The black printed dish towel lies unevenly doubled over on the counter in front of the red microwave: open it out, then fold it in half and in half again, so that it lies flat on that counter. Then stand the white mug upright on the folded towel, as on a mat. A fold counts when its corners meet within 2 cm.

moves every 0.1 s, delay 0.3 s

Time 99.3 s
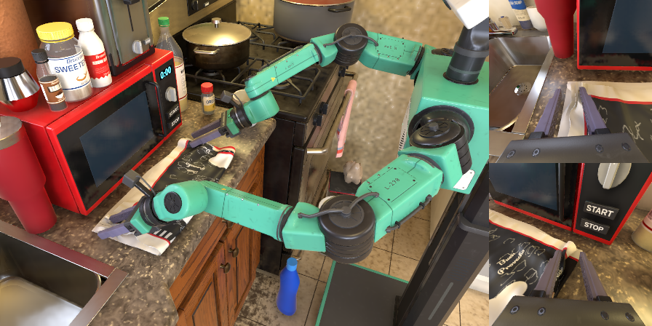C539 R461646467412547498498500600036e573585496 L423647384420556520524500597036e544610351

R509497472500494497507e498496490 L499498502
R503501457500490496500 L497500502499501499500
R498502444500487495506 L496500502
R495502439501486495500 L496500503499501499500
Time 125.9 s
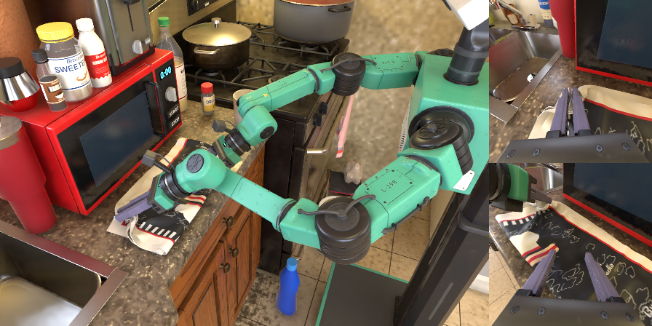C539 R463649423423557473467500594059e569599478 L429645389416555496495500600007e543614354

hold
hold
hold
L502499496499500499515
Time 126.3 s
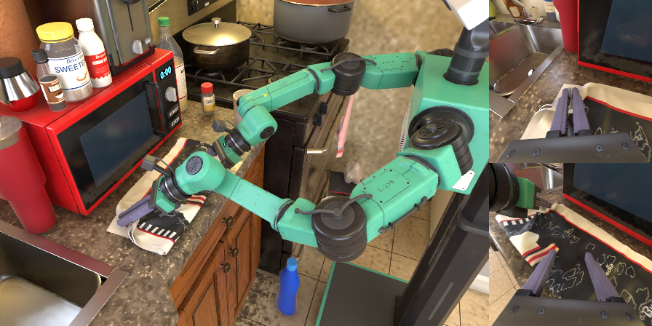C539 R463649423423557473467500594059e569599478 L429648389418557493491499600007e542615355

L502499492499500499524
L502499493
L502499496
hold
hold
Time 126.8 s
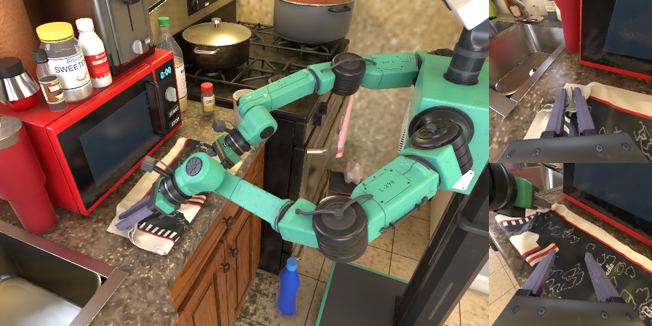C539 R463649423423557473467500594059e569599478 L430648387418557492491500600030e543615354

L502495500
L503491501
L505487501
L506484502500501499506
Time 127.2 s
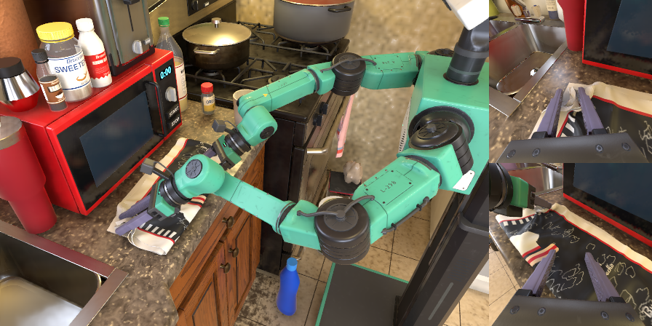C539 R463649423423557473467500594059e569599478 L430648386418557493491500600031e543614354

L509481504500505499500
L511478504500510498509
L514475505500514497500
L515475506500515496500
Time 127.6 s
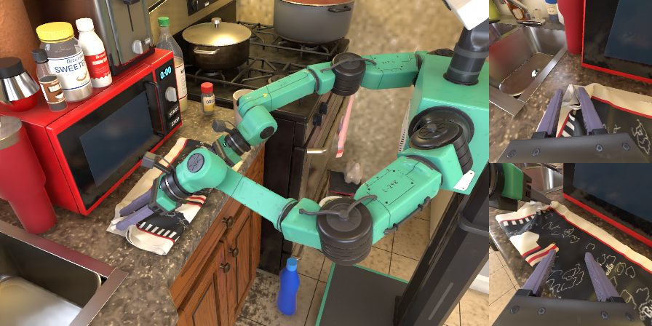C539 R463649423423557473467500594059e569599478 L432643387419558494493500600037e544612351

L510483505500511497500
L504493503
hold
hold
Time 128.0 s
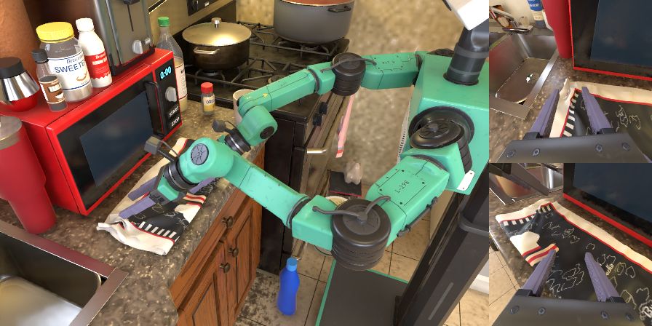C539 R464649423423557473467500594059e569599478 L437633389421561509512500599044e548606345

hold
hold
hold
L501500500
hold
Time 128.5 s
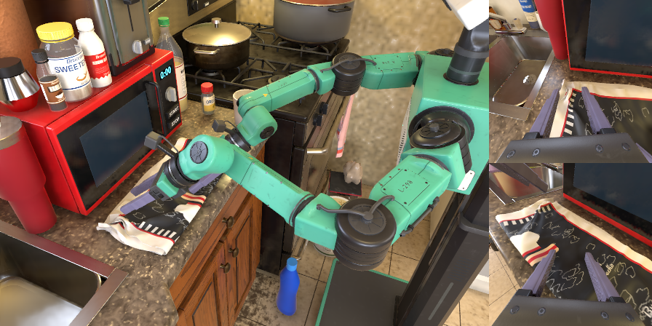C539 R463649423423557473467500594059e569599478 L437632389422562511514500599044e548606345

L501499500
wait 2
R503493503 L501498499500498500500
R505486506 L502498498500496501500
R510480508499501500500 L503498497500494501500
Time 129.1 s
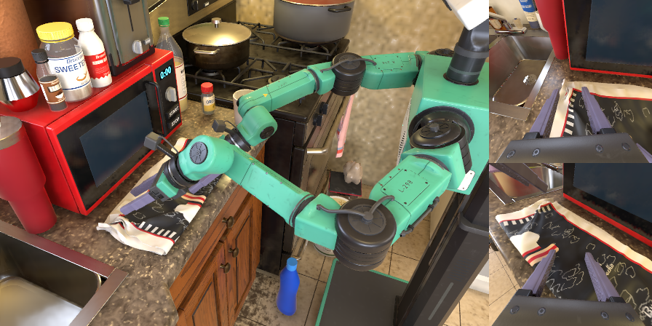C539 R463649423423557473467500594059e569599478 L437633389422562511514500599044e548606345

R516476510 L504499496500492500495
R523471518500501500500 L504500495500488500500
R529467525500502500500 L504500494500484500491
R534465530500503500500e519457534 L503500494500482500500
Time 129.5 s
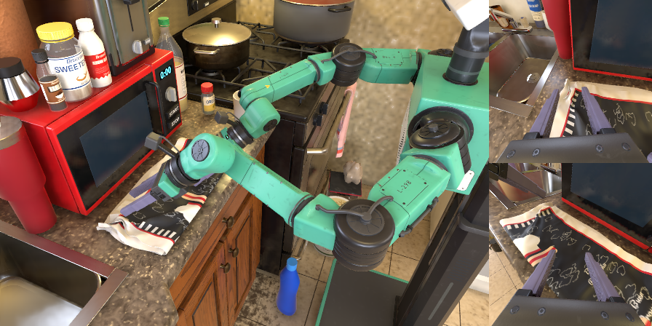C539 R466643425422557473468500595059e569594482 L437632388421561506507500600044e548606345

R537467534500503499500e524461534 L503501492499481500500
R536471534500503499500 L503502492499481500500
R534476534500503499500 L503502493500482500497
R532478535501504499500 L503504493500483500500
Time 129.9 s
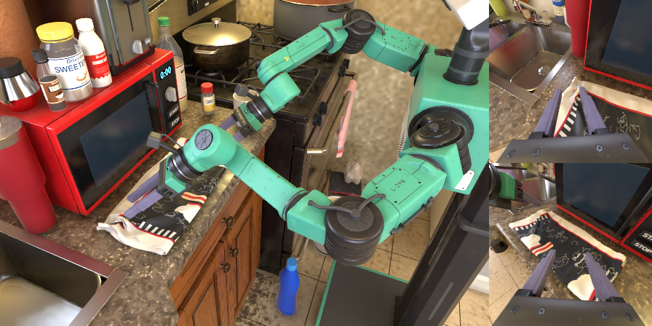C539 R478629437421556476471500596059e575577496 L438633385422562487483500599035e545608349

R533479536501504498500 L502504493500483499500
R534480537501504498500 L502504494501483498500
R534481539500505498500e536493528 L503505494501483498500
R534483540500505497500e538497527 L503506494501484499500
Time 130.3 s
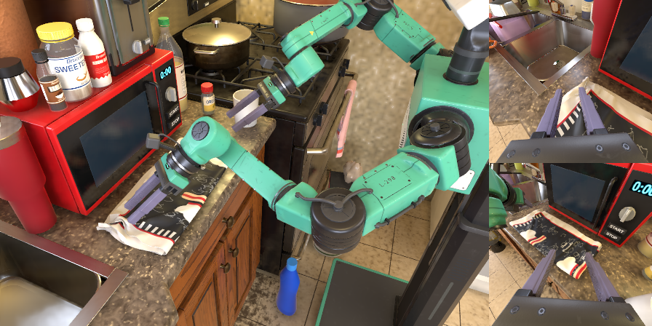C539 R494618453420557481477500597059e592564514 L439635381430563465455500589032e539611358

R533485541501504497500e540503527 L502507494501485499500
R533488541501504498500e541509525 L502507495501486498500
R533490541501504498500e541514524 L502506496501487499500
R534493541501504497500e541519522 L501507496501488499500
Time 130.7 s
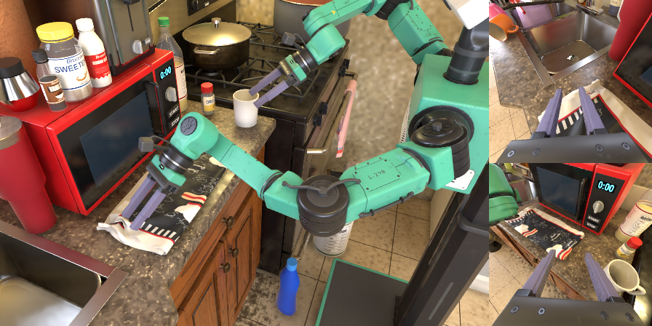C539 R507611468421559486483501598059e605562523 L439638378441565452437500577032e536612366

R534495542500504497500e542524519 L501508495501490499500
R534496542500503497500 L501510496501491500500
R533497542501503497500 L500509496501492500500
R532499541501503497500 L500509497500494500500
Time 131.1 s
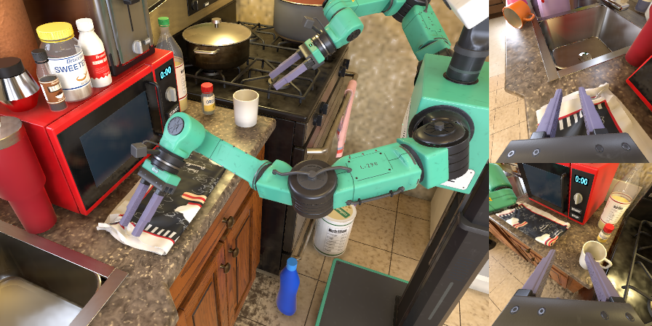C539 R521607485421561491488500599059e624568534 L439642376453567443423500564032e533611376

R529499538 L501509498500496500500
R526499534500502499500 L501507499
R524500531 L501506499
R521500527 L501506499
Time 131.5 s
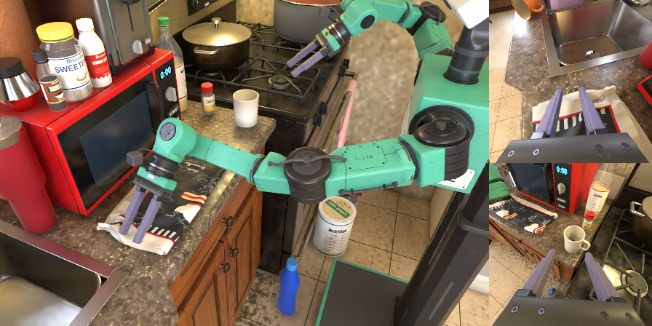C539 R537606505423564494492500600059e646587539 L439647375461568438416500554032e532610386

R518500523501501499500 L501505498
R511500514
R504500505 L501500499500500500497
hold
